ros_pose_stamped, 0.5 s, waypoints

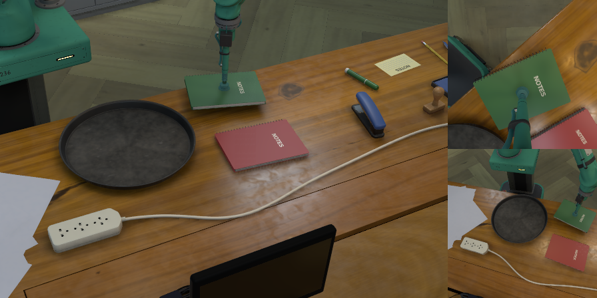R 422 488 37, 0 0 -100, 57 82 0, 0. Camera 1750 -346 1148, -64 41 -65, 51 86 4
pose: {position: {x: 0.4220, y: 0.4880, z: 0.0373}, orientation: {x: 0.296, y: 0.955, z: -0.001, w: 0.000}}
gripper: {position: 0.0000}

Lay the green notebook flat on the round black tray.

pose: {position: {x: 0.4220, y: 0.4885, z: 0.0833}, orientation: {x: 0.297, y: 0.955, z: -0.002, w: -0.001}}
